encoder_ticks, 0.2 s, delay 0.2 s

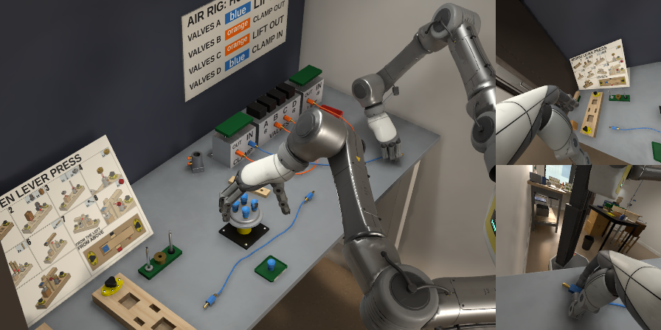R joints 25 108 -91 87 -33 70 38, 187 -616 5, -29 -4 -96, -15 99 0, 2, tips 18 38 123, 19 65 124, 7 47 80, -11 43 71. L joints 92 33 -59 100 62 -99 80, 674 -31 355, 0 0 -100, -100 0 0, 104, tips 9 10 133, 25 -112 135, 6 -113 135, -11 -113 131. Torso joints 731. Base. Camera 775 931 1276, -6 -76 -64, -100 6 3
2329,3274,1016,3038,1667,2848,2484,2,18,38,123,19,65,124,7,47,80,-11,43,71,3099,2421,1372,3188,2752,922,2962,104,9,10,133,25,-112,135,6,-113,135,-11,-113,131,731,0,0,2048

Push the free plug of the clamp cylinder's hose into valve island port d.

2342,3302,1031,3056,1644,2872,2497,0,19,46,121,20,58,122,7,47,78,-11,43,69,3098,2422,1372,3188,2752,922,2962,104,9,10,133,25,-112,135,6,-113,135,-11,-113,131,731,0,0,2048
